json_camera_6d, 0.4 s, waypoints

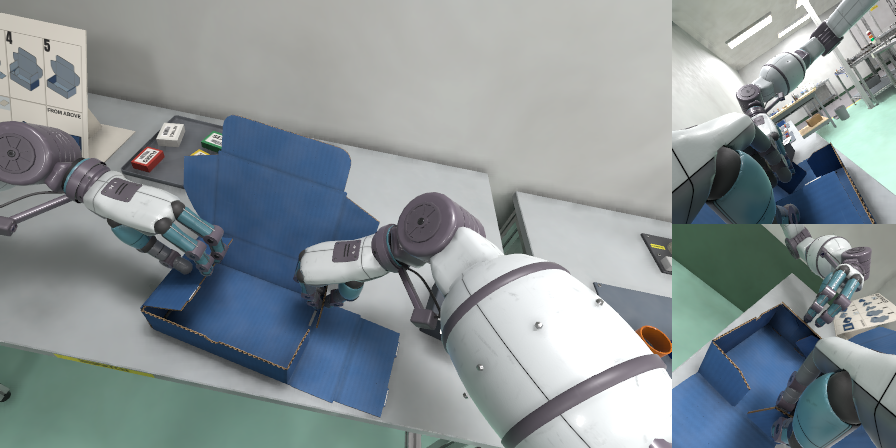R -23 125 601, -16 57 81, -97 -26 -1, 0, tips 22 46 153, 29 63 154, 6 65 154. L -219 60 549, 39 69 60, -89 13 43, 30, tips 22 -35 152, 30 -83 153, 6 -88 154. Base. Camera 599, 13 -66 -74
{"right": {"position": [-0.023, 0.125, 0.601], "rotation": [-0.201, 0.781, -0.591, -0.967, -0.256, -0.010], "gripper": 0.000, "thumb": [0.022, 0.046, 0.153], "index": [0.029, 0.063, 0.154], "middle": [0.006, 0.065, 0.154]}, "left": {"position": [-0.219, 0.060, 0.549], "rotation": [-0.224, 0.709, -0.669, -0.891, 0.129, 0.435], "gripper": 0.030, "thumb": [0.022, -0.035, 0.152], "index": [0.030, -0.083, 0.153], "middle": [0.006, -0.088, 0.154]}, "base": [0.000, 0.000, 0.000]}

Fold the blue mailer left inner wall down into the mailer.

{"right": {"position": [-0.033, 0.138, 0.598], "rotation": [-0.282, 0.861, -0.424, -0.958, -0.279, 0.071], "gripper": 0.000, "thumb": [0.025, 0.070, 0.143], "index": [0.029, 0.047, 0.148], "middle": [0.007, 0.057, 0.151]}, "left": {"position": [-0.224, 0.063, 0.553], "rotation": [-0.245, 0.706, -0.664, -0.911, 0.065, 0.406], "gripper": 0.001, "thumb": [0.023, -0.054, 0.147], "index": [0.030, -0.070, 0.151], "middle": [0.006, -0.078, 0.152]}, "base": [0.000, 0.000, 0.000]}
